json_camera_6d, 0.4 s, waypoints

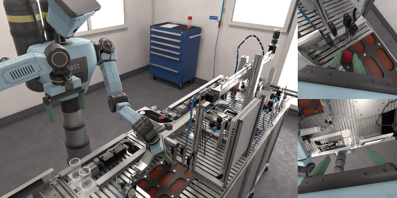R -291 47 792, -1 88 48, -67 35 -66, 110. L 88 263 990, 53 73 43, 5 48 -87, 34. Camera 836, 1 -88 -48
{"right": {"position": [-0.291, 0.047, 0.792], "rotation": [0.742, 0.332, -0.582, -0.670, 0.349, -0.655], "gripper": 0.110}, "left": {"position": [0.088, 0.263, 0.990], "rotation": [0.845, -0.486, -0.221, 0.050, 0.484, -0.874], "gripper": 0.034}}

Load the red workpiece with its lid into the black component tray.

{"right": {"position": [-0.291, 0.047, 0.792], "rotation": [0.742, 0.332, -0.582, -0.670, 0.349, -0.655], "gripper": 0.110}, "left": {"position": [0.088, 0.264, 0.990], "rotation": [0.845, -0.486, -0.221, 0.050, 0.484, -0.874], "gripper": 0.050}}
